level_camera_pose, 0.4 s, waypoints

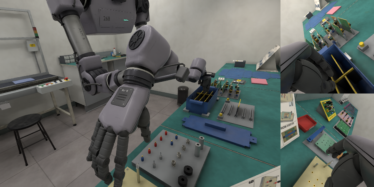R -28 214 215, 0 100 0, -53 0 -85, 96, tips 15 -12 123, 26 105 124, 5 106 125, -16 106 122, -40 102 103. L 410 340 863, 7 99 8, -68 11 -72, 8, tips 15 -35 124, 21 -58 125, 5 -59 126, -11 -40 66, -27 -38 59. Base. Camera 427, -2 36 93, 100 6 0
R493553304500600500447500415096t500500500i500500500m500500500r500500500l500500500 L603585466507599508432511428008t500500500i500500500m500500500r500500500l500500500 B500500500

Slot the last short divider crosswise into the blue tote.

L604578463508599508425512435008i500501500
